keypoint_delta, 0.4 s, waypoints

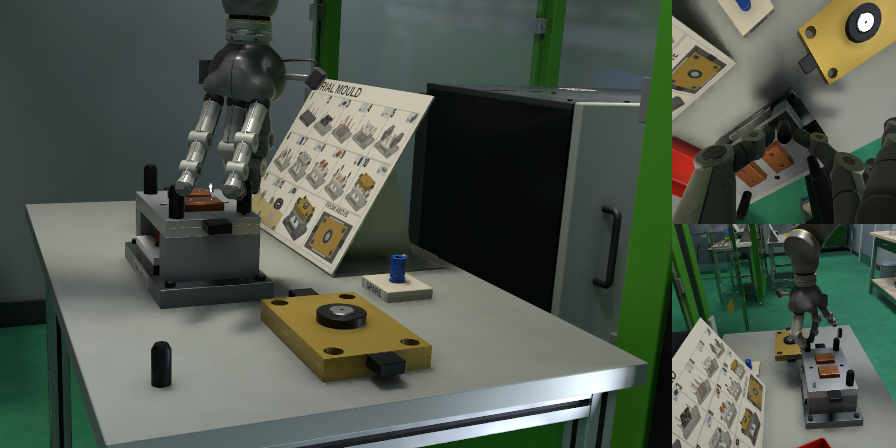R -110 187 1057, 0 100 0, -25 0 -97, 23, tips 0 -24 176, 30 125 157, 0 22 178, -30 122 160. Camera 340, 1 22 98, 100 -5 0

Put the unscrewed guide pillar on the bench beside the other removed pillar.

R499500501520500483484500515t500500500i500499500m500499500r500504496
